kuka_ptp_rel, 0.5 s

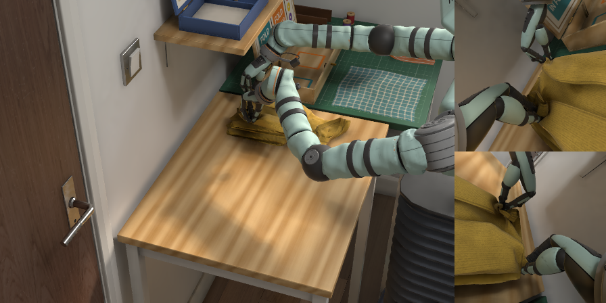R joints 81 28 -47 38 103 -64 -26, 727 -109 60, 13 2 -99, 56 83 8, 0, tips 10 33 106, 15 42 105, 5 43 106. L joints 70 17 -37 72 51 -88 59, 664 15 60, 6 1 -100, -97 25 -6, 0, tips 13 -33 106, 18 -44 106, 2 -39 106. Torso joints 189. Base. Camera -100 1563 1268, 38 -69 -61, -88 -47 -1

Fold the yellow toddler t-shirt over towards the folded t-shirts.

R: PTP_REL {A1 1.15, A2 -1.44, A3 0.62, A4 -3.73, A5 1.42, A6 -1.70, A7 -1.21}
R: GRIP(0.1)
L: PTP_REL {A1 1.01, A2 -0.89, A3 1.07, A4 -2.37, A5 2.51, A6 -2.71, A7 1.32}
